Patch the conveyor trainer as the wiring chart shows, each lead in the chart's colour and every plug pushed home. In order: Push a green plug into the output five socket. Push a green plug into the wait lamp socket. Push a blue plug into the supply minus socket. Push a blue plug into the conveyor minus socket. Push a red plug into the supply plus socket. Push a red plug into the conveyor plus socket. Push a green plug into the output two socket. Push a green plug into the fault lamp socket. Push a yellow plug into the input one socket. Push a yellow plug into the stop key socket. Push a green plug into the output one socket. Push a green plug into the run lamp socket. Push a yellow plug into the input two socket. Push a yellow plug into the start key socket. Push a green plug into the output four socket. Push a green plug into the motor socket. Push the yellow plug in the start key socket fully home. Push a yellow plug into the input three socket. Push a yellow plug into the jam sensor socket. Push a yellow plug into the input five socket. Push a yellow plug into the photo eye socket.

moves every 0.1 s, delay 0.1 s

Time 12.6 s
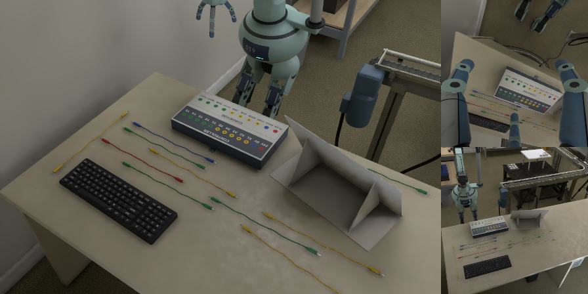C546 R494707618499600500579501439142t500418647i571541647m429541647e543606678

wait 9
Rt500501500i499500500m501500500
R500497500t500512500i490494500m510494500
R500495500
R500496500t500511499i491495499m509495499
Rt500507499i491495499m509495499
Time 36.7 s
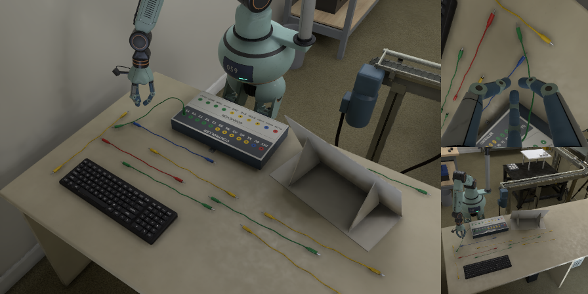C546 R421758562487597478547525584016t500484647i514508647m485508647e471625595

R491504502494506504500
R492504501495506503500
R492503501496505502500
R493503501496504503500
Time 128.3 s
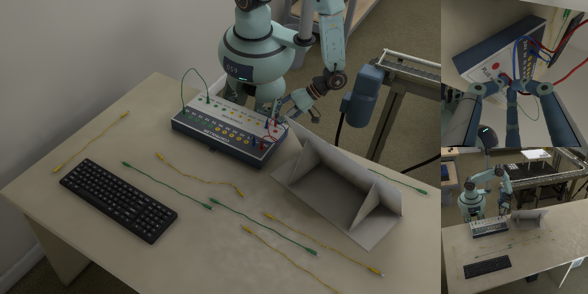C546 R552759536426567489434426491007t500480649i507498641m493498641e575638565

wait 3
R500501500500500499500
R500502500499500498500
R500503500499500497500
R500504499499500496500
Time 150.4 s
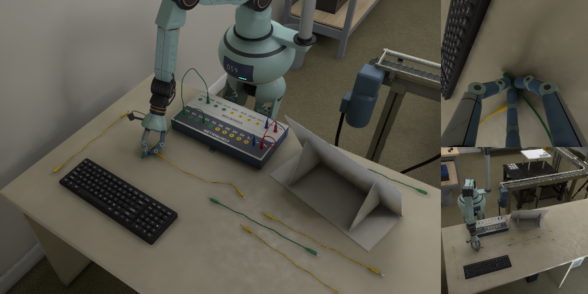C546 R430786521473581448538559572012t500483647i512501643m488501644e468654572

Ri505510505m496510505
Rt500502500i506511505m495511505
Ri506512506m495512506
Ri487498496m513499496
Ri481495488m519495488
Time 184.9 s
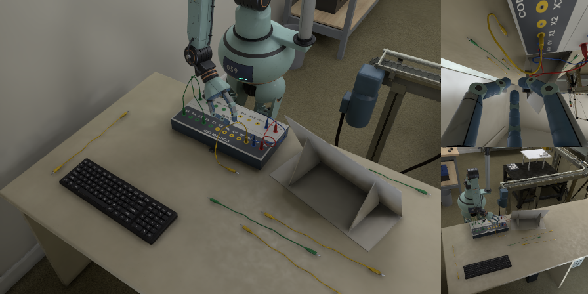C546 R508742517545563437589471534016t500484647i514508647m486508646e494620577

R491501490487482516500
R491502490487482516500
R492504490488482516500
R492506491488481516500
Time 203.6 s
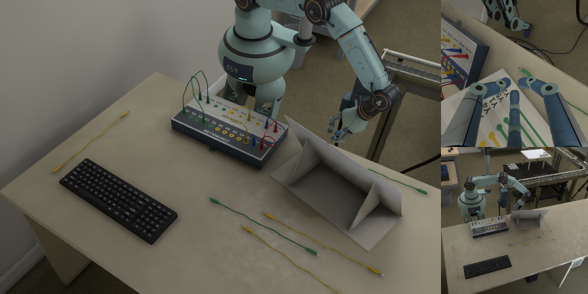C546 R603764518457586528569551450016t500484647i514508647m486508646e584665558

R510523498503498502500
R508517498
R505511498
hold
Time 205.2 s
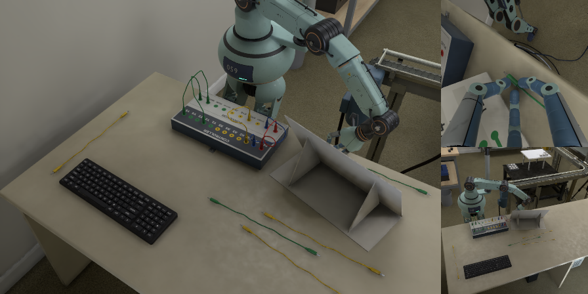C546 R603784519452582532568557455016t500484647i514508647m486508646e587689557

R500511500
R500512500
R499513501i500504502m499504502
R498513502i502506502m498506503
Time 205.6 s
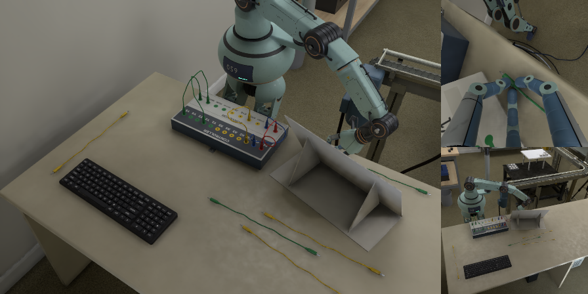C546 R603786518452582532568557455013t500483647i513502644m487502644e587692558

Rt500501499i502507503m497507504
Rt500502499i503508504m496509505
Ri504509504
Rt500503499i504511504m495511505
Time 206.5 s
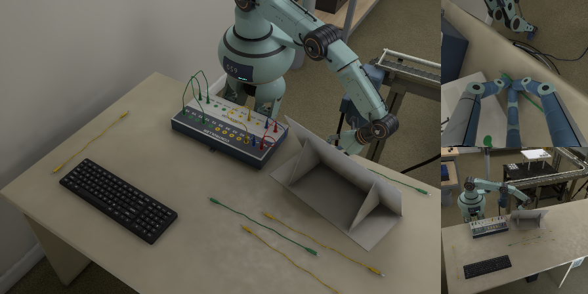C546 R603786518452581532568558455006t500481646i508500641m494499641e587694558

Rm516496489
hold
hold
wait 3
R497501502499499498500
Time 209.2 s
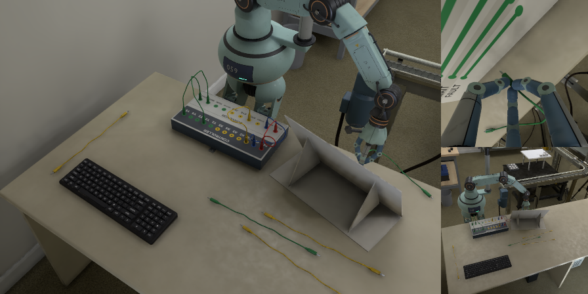C546 R627773494486595472543531585006t500482647i508499641m494499641e588662562

R515503488485477505500
R513507489485480504500
R511512490486482503500
R507517494489487501500
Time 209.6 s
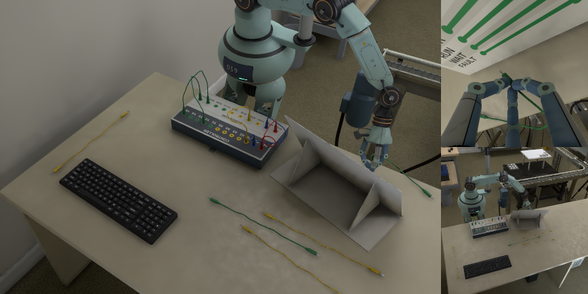C546 R632775489491587451516550585006t500482647i508499641m494499641e591663564

R503519498493492500500
R500519500496496500500
R500518500
R500511500
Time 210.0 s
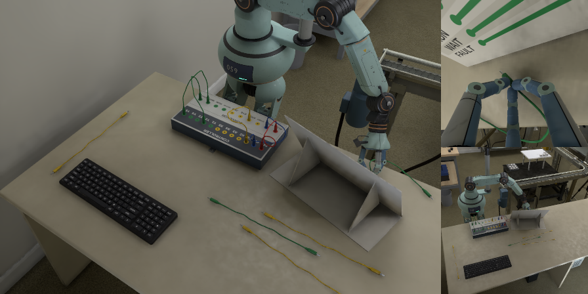C546 R634783488496582443506557582006t500482647i508499641m494499641e593670564

hold
hold
hold
hold
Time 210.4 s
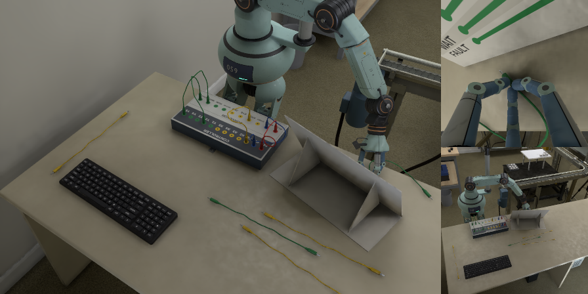C546 R634784488496582443506557582006t500482647i508499641m494499641e593670564

hold
hold
Rt500497500i506508504m495507503
Ri514513507m485514507
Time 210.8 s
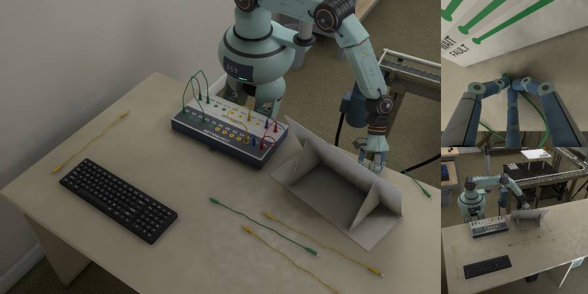C546 R634784488496582443506557582006t500482647i508499641m494499641e593670564

Rt500496500i515514507m483516507
Rt500499499i509508503m489509504
Rt500500499m494504502
R500502500t500501500
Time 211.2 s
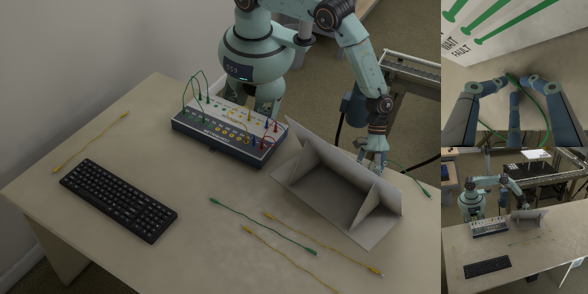C546 R634784488496582443506557582025t500479646i518509646m483510646e593670564

R500500500
R500493501i502504501m496503502
R500485503i501504501m497503502
R501476506i499500500m501500500
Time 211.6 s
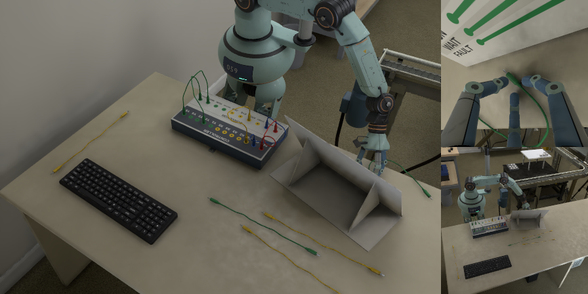C546 R634782488496582443506557582029t500480647i520512647m480512647e593669564

R500471509i498498500m503498499
R499475510500496500500
R498484510500493500500
R498497508500492500500i499499500
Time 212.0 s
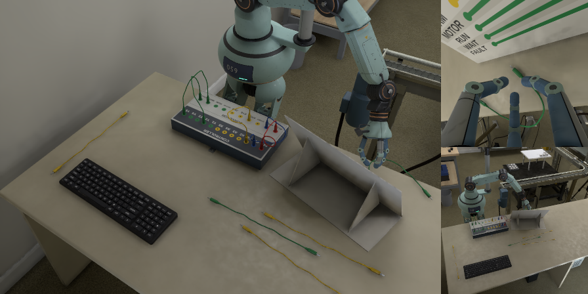C546 R633770492499582442502558582026t500480647i518511647m482511647e591655567

R498507506501492500500
R499510505501494500500
R499508504500496500500
hold
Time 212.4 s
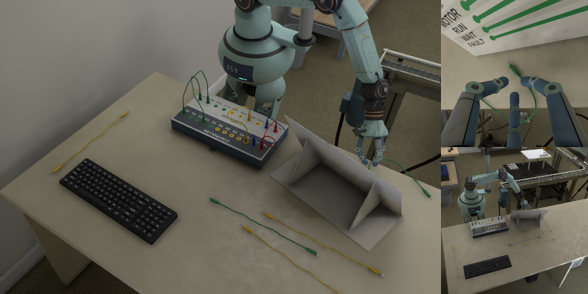C546 R633773494504582443495557582025t500480647i518511647m482511647e590655566

R499502501
hold
hold
R500504497500501500500t500504500i496497500m504498500
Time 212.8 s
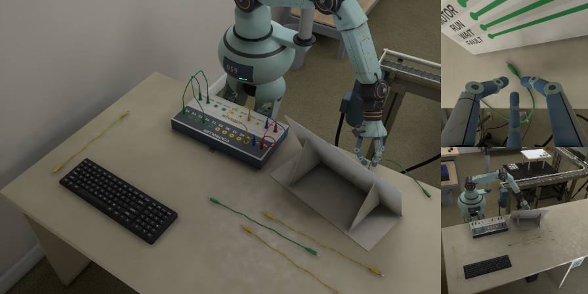C546 R633774495505582443494557582025t500480647i518511647m482511647e590655566

R500508493t500508497i490493495m510494495
R501513489500502500500t500503500i497498500m503498500
R501515487t500509496i488493494m512493494
R501514487500501500500t500498501i502502501m497502501
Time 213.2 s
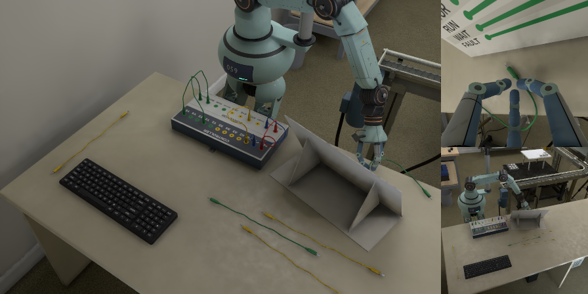C546 R633778491503582443495557582012t500485645i512507645m488507645e590659565

R500511489i503502502m497502502
R500510493
R501510497i503502502
R500511500t500500501
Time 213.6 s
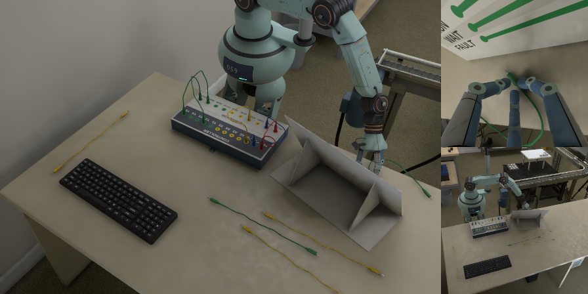C546 R633783487503582443496557582016t500484646i513508647m486508646e590666563

R500511500
R500513500
R499514499i501505502
R499512499i503507503m497507504
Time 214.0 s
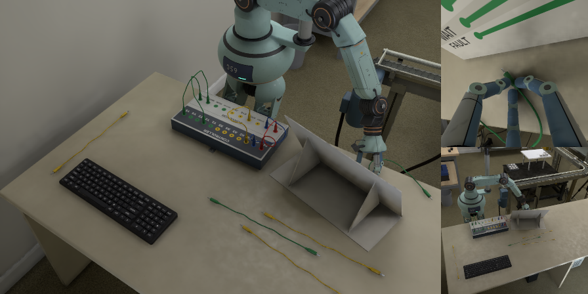C546 R633785488503582442496558582011t500484647i512502644m488503644e591669563

R499512499
Ri504509504m496509505
Ri504510504m495510505
Rt500501499i505511504m494512505
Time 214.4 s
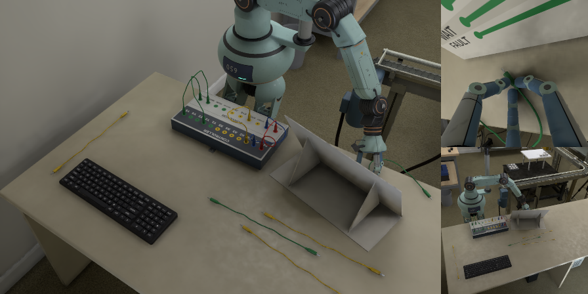C546 R634785488503581442496558581011t500483647i513502644m489502644e591669563

Ri505512505m493513506
Ri505513505m493514506
Ri483496493m516495492
Ri481494488m518493488
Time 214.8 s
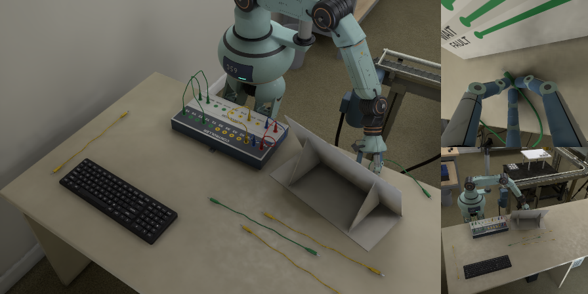C546 R634785488503581442496558581011t500484646i513502644m489503644e591669563

hold
Ri484496489m515495489
Ri484496490
Rm516495489
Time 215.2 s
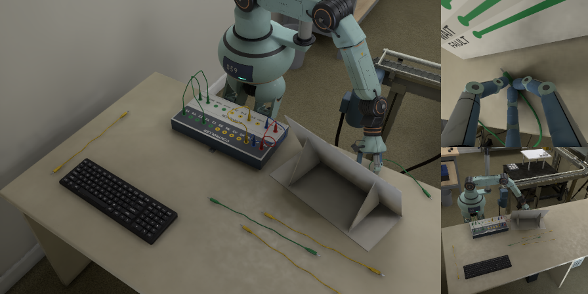C546 R634786488503581441496559581008t500480647i510500642m494499641e591670563

Rm516495488
hold
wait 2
R494495500502501500500
R489480502502503499500
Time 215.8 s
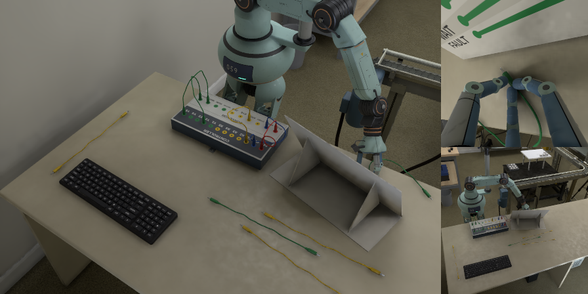C546 R633786488503581441496559581009t500479648i510500642m494498640e591670563

R486459503501511495500t500503499
R483447506500519490500
R483444507500524488500
R483447507499526487500
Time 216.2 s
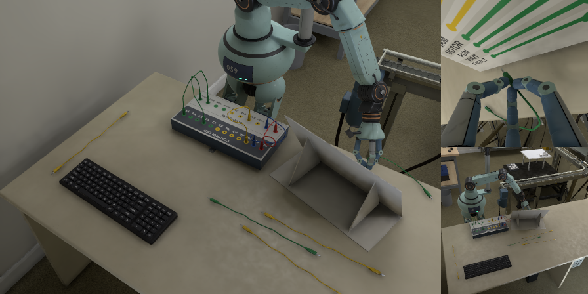C546 R627768490500581441518558580007t500481647i510500642m494498640e587655564

R485452506498526486500t500501500
R486456506498526486500m516496488
R487458505498526486500
R487461505497526486500
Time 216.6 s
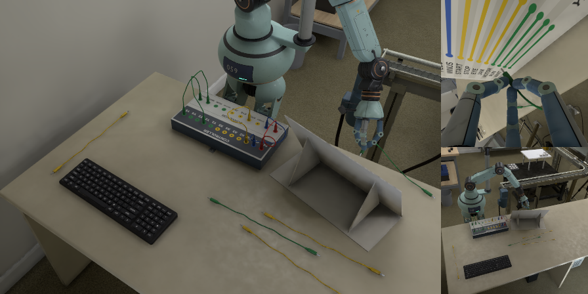C546 R620748492495580440557551564008t500480647i510499642m494498640e581637570

R487462506496526486500
R485466506497525486500
R482469507497525486500
R479472508497525487500
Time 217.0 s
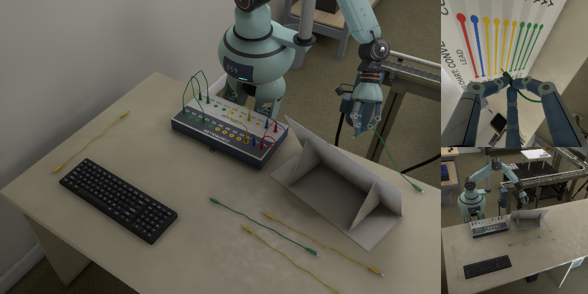C546 R613732495489579439586537533008t500480647i510499642m494498640e576625576

R477476509497526487500
R475481509498526488500
R473485510498526489500
R472489510498527489500
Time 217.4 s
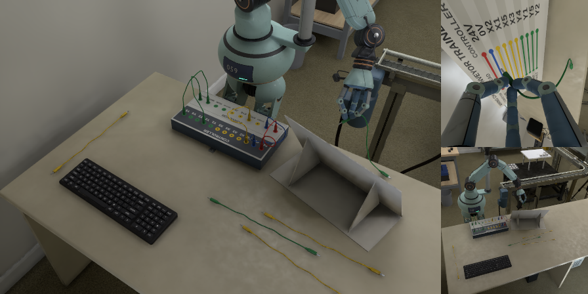C546 R603722499482579441598520496008t500480647i510499642m494498640e569617581

R470493510498527489500
R470496511498528490500
R471498511497528491500
R471500510497527492500
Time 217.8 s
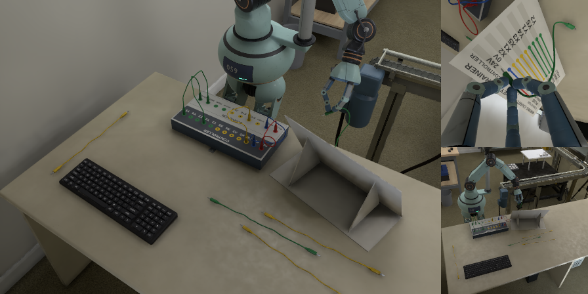C546 R590720504472581448590503456008t500480647i510499642m494498640e564612584

R471500510497527492500
R472500510496528493500
R473500510496528493500
R473500510496527493500
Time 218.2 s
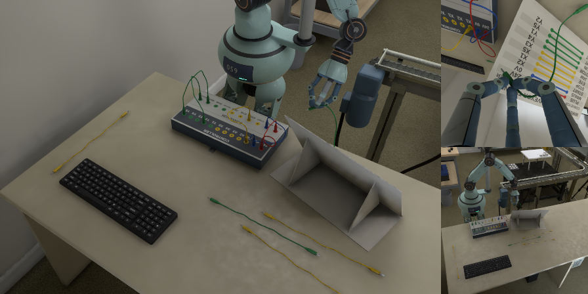C546 R577720508462582457564489424008t500480647i510499642m494498640e560610584

R473500510495528494500
R474500508495527495500
R485500505497516498500
R495500502
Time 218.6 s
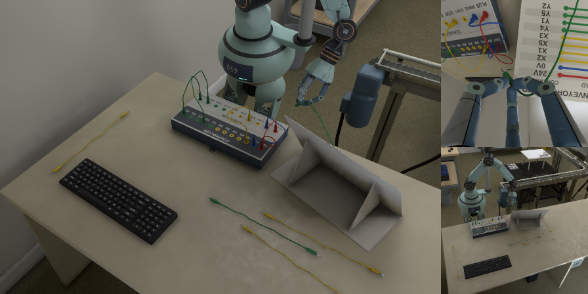C546 R565720513455583467529479407008t500480647i510499642m494498640e556609584

R500500500500501500500
R500500500
hold
hold
